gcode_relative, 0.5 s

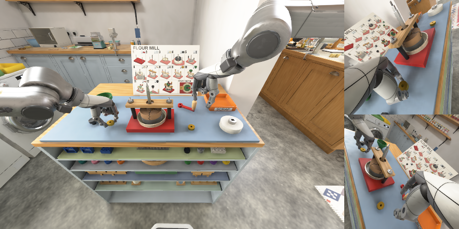R 499 -99 153, 0 0 -100, 82 57 0, 27, tips 14 20 134, 16 81 136, 7 47 80, -11 43 71. L 501 276 40, 0 0 -100, -77 64 0, 13, tips 15 -30 134, 17 -69 135, 7 -49 67, -11 -47 60. Camera 140 2 381, 77 1 -63, 2 -100 0

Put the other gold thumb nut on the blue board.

T1 G91 G1 X0.0 Y0.0 Z0.0 A0.0 B0.0 C0.0 S27.9
T2 G91 G1 X0.1 Y-0.1 Z-8.7 A0.0 B0.0 C0.0 S0.0
